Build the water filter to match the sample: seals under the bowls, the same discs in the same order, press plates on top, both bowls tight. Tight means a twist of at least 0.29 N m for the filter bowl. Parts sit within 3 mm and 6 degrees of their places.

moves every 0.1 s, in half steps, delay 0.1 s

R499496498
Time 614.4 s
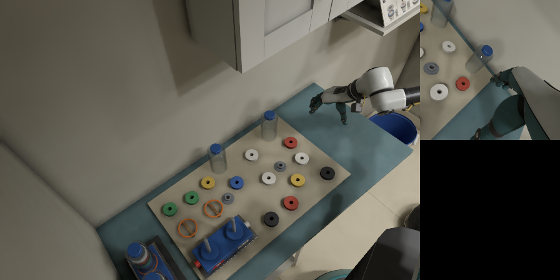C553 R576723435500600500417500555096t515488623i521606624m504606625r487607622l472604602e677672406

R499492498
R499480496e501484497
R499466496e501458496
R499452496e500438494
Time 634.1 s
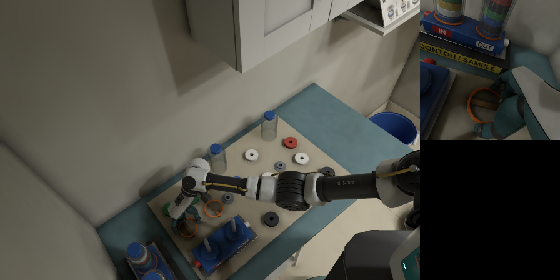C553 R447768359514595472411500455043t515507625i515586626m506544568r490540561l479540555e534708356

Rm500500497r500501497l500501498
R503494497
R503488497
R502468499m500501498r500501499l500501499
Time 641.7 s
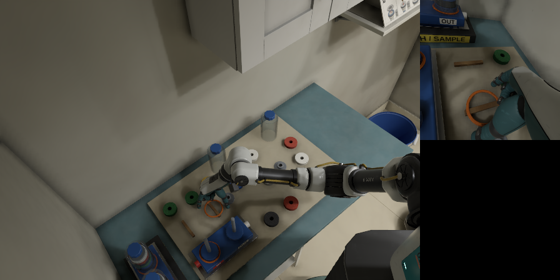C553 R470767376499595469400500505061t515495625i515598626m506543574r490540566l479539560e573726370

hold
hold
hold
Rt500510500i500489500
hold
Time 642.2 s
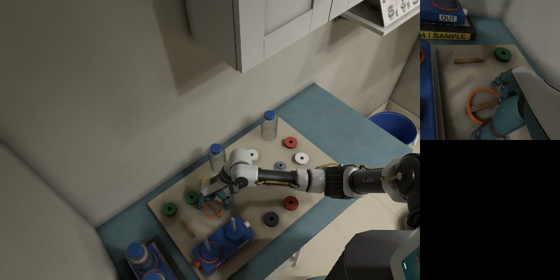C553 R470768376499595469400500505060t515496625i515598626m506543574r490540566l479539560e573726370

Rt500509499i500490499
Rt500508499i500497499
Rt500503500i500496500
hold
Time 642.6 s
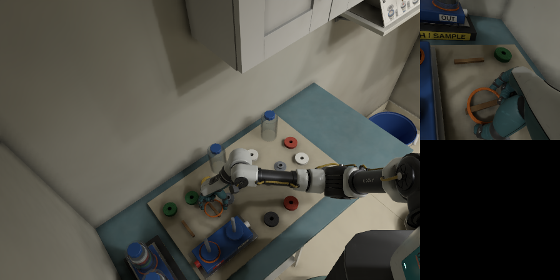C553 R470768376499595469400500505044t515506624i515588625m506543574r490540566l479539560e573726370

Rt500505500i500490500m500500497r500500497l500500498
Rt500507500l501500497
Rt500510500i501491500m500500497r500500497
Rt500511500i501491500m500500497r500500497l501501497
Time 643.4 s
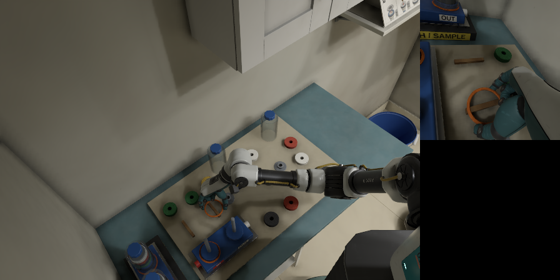C553 R470768376499595469400500505043t515506624i515584625m506543568r490540560l479540555e573726370

R501490497m500500497r500501498l500501498
R501478497
R501450497500496500500
R501422497500490500500t501510500m500501498r500501499l500501498
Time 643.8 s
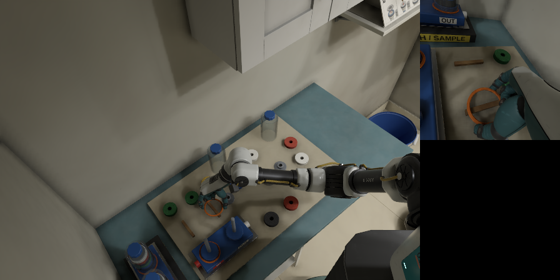C553 R470765376499595469400500504043t515506624i515584625m506543565r490541558l478541552e573726370

R501400497503484501500
R503390495500476500500
R508388485500472500500m500501499r499501499
R516392472500470500500
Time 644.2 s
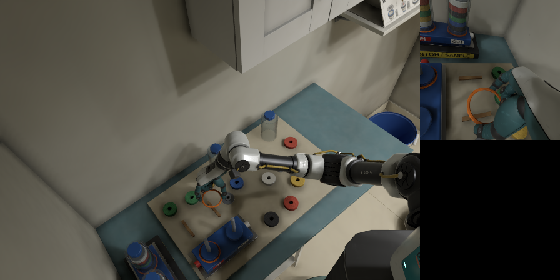C553 R471745375502595470400499491044t515506624i515584625m506545563r490541557l478542551e571720378

R530408450499468498500
R545426431499468498500
R555452417499468498500
R559476411498470501500
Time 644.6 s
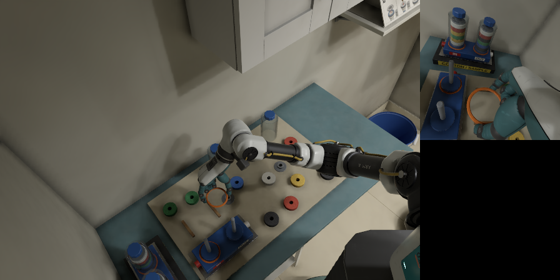C553 R478728364509595472405500469044t515506624i515584625m506545563r490542556l478542551e569715384

R550512422498476501500
R536550442499482498500
R518582467499490498500
R506600485
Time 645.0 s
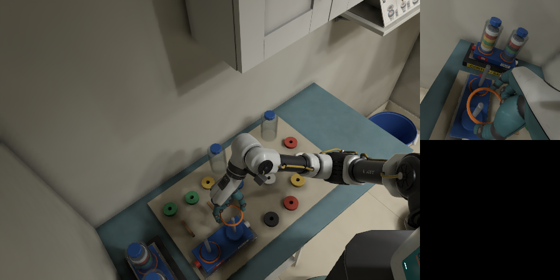C553 R488733351514595473411500454044t515506624i515584625m506545562r490542556l478542551e573720379

R501600497
R500586500
R501552497500500500500
R501516497
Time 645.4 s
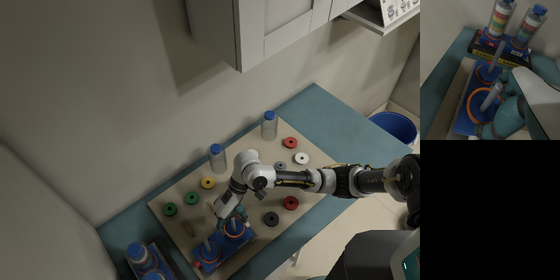C553 R488753350514595473411500454044t515506624i515584625m506545563r490542556l478542551e578727370

hold
hold
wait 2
R496506501492500496500
R494516506482500491500
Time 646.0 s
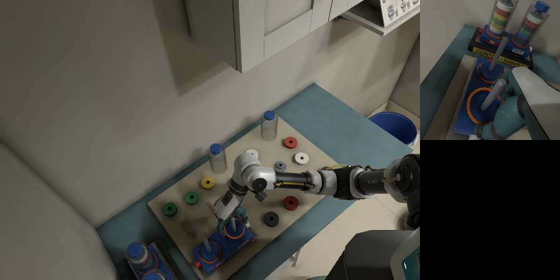C553 R488754350514595473411500454044t515506624i515584625m506545563r490542556l478542551e579728369

R494520506480500490500
R497516505482500491500
R500510500490500495500
R503504495
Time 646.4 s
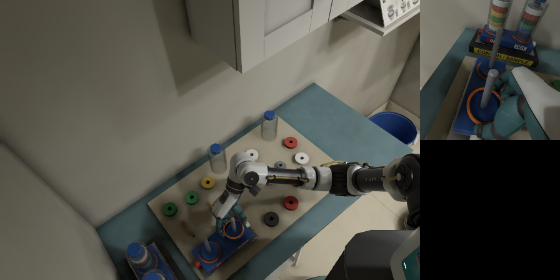C553 R487758351520590461411500454044t515506624i515584625m506545563r490542556l478542551e576726372

R505500490503500503500
R506498487510500505500
R505500490515500508500
R504500492518500509500
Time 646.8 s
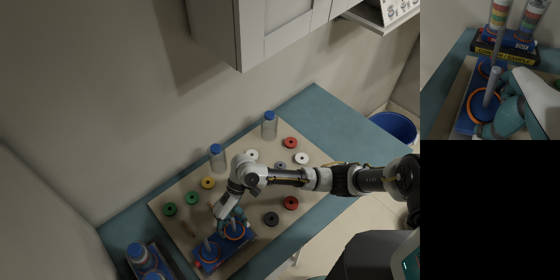C553 R488759350520590462411500454044t515506624i515584625m506545563r490542556l478542551e577727371

R502500493515500508500
R501500496512500504500
R499500498508500504500
R499500498
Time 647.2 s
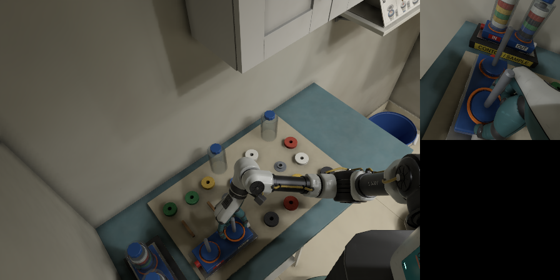C553 R488760350515595472411500454044t515506624i515584625m506545563r490542556l478542551e579729367

R500500500
hold
hold
hold
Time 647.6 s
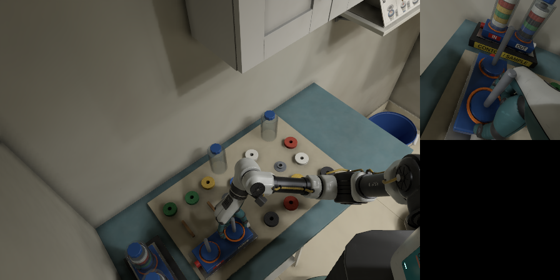C553 R488760350514595473411500454044t516506624i515584625m506545563r490542556l478542551e579729366

Rt500505500i500496500
R501498497t499500500i500499500
Rt500498500i500502500
R501492497t500496500i500504500
R501462497t500490500i500512500m500499503r500499502l500499501
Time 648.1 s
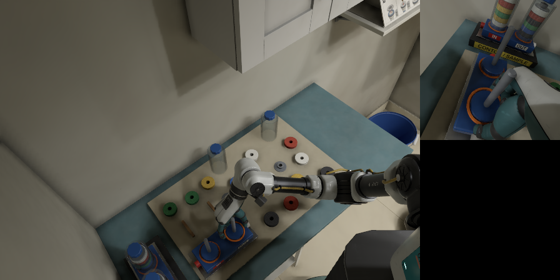C553 R488760350514595473411500454046t516505624i515586625m506545563r490542556l478542551e579729367

R499426498t499489500i500513500m500499506r501497503l501498505
R499398498t499494500i500508500r500499506l500499504
R501394504500498500500m500500506l501498504
R502426533500486500500m500500505r500499503l500499504
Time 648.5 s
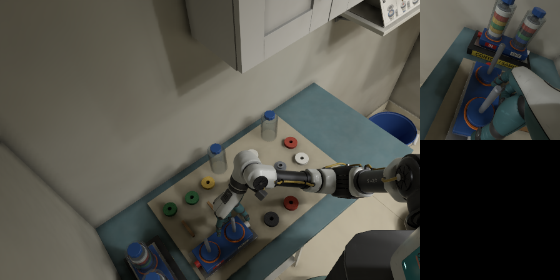C553 R488747350513595473411500454063t515494624i515599625m506544568r490540560l478540554e577726372

R505468566499474498500m500499505r500500502l501499504
R515504585499468498500r500500502
R529524589500464500500r500500502
R538534582498462501500r500500502
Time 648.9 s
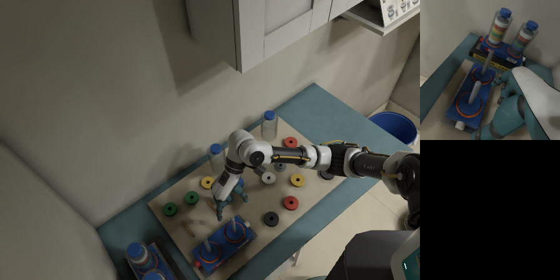C553 R489739362518595476420500441061t515495624i515599625m506543573r490540564l479539559e575715386

R541534575500462500500
R545534572500460500500
R548534569500460500500
R552536567499462498500
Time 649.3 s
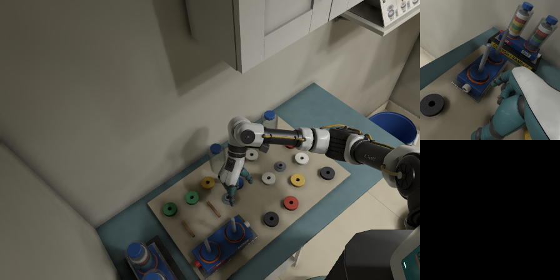C553 R498746379524595482439500421061t515495624i515599625m506543574r490540565l479539559e576708393

R555536566501462497500
R563538564502460499500
R568538560502462499500
R573534548502466499500
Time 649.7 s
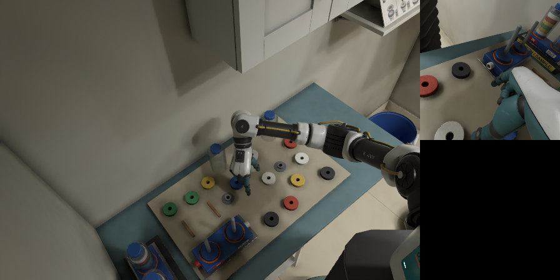C553 R509755394528595489464500407061t515495624i515599625m506543574r490540566l479539559e575706395

R570528534500472500500
R546514519500484500500
hold
R501498497
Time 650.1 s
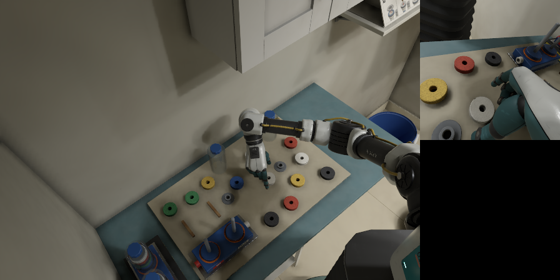C553 R522761403530595494482499402061t515495624i515599625m506543574r490540566l479539559e579705397

hold
hold
hold
R501496497
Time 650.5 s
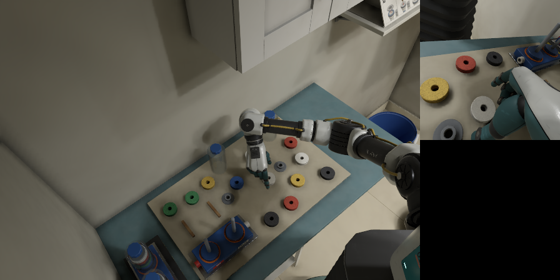C553 R522761403530595494482500402061t515495624i515599625m506543574r490540566l479539559e579705397

Ri501501500m500500505
Rt500497500i504503500m499505523
Rt500495499i507506499m498528544
Rt501494499i507505499m499552544
Ri505504499m500555526
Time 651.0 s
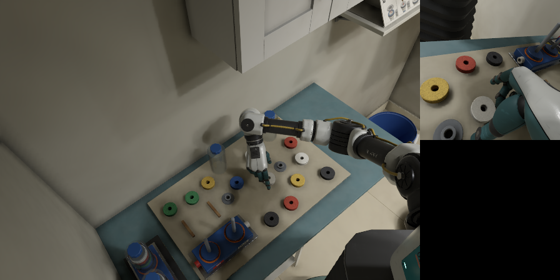C553 R522761403530595494482500402074t515491624i520603625m504557610r490540566l479539559e579705397

Rm502534506
Rm502517500
Rt500499500m501507500
Rt500506501i500496501m500495500
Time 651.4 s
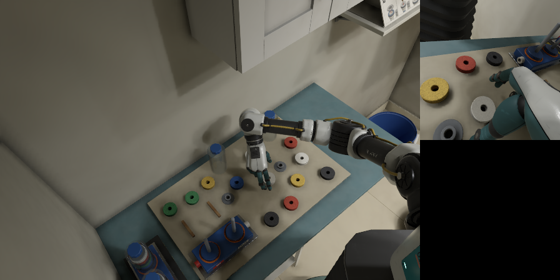C553 R522761403530595494482500402096t515488623i524606624m506604625r490540566l479539559e579705397

R499500496t500516501i500488501m500488500
R498506494t500514501i500487501m500488500
R499516496t500510500i500488500m500488500
R499522498t500506500i500489500m500488500
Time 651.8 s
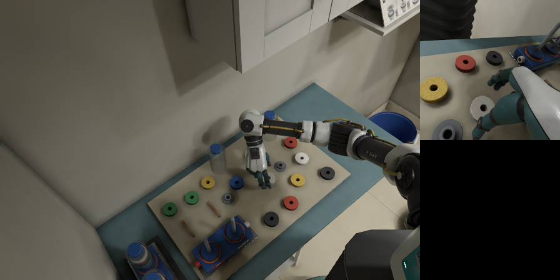C553 R522763403530595494482500402078t515501624i524593625m506593625r490540566l479539559e579705396

R499522498t500504499i500488500m500488500
R499520498502500499500i500488500m500488500
R501512496t500509499i500488500m500488500
Ri500495500m500495500
